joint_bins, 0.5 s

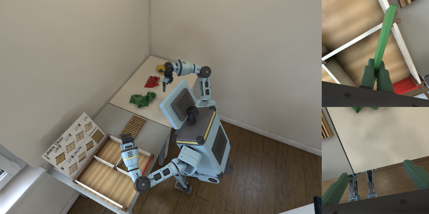R joints 10 144 48 89 138 -97 37, 474 -266 1120, 0 0 -100, 0 -100 0, 110. L joints 129 63 -76 107 -82 105 6, 491 340 921, 2 -2 -100, -64 -77 1, 7. Torso joints 282. Base. Camera 51 791 2191, 26 -59 -77, -89 -45 4

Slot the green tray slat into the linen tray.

128 128 128 128 128 128 128 255 120 190 142 148 134 134 21 1 128 128 128 128
